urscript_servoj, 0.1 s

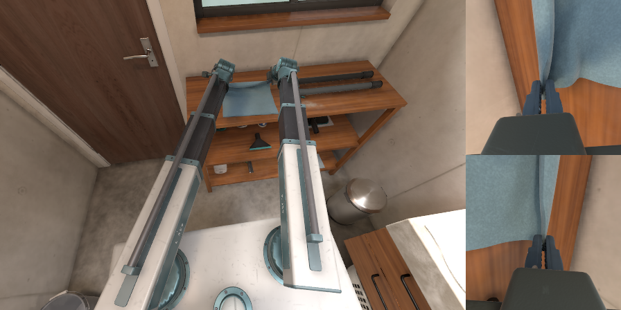R joints 14 126 126 12 -50 -108, 844 -323 931, 66 0 -75, 75 -1 66, 4. L joints -21 146 155 -18 -52 -65, 863 -81 929, 66 1 -75, -75 4 -66, 5. Torso joints 621. Camera 31 -11 1557, 53 -8 -85, -15 -99 0
servoj([0.2376, 0.126, 0.126, 0.2113, -0.8685, -1.8820]) # right
rq_move(243) # right
servoj([-0.3680, 0.146, 0.155, -0.3132, -0.9120, -1.1316]) # left
rq_move(238) # left
set_torso([0.621])

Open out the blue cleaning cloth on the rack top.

servoj([0.2187, 0.154, 0.154, 0.1549, -0.9613, -1.8583]) # right
rq_move(255) # right
servoj([-0.3408, 0.173, 0.182, -0.2396, -0.9973, -1.1516]) # left
rq_move(232) # left
